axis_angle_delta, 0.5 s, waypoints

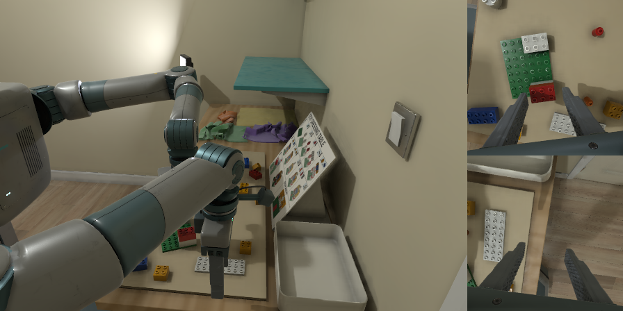R 638 -213 897, 0 0 -100, -9 -100 0, 68. L 539 1 868, 0 0 -100, 95 31 0, 60. Base. Camera 658 -642 1384, 1 90 -44, 100 0 2

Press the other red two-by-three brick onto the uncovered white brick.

right position: 0.0 0.0 0.0; rotation: -1.00 -0.09 -0.03 0.1
left position: 8.9 15.9 2.8; rotation: 0.04 0.05 1.00 7.4; gripper: 5.2
base: 0.0 0.0 0.0
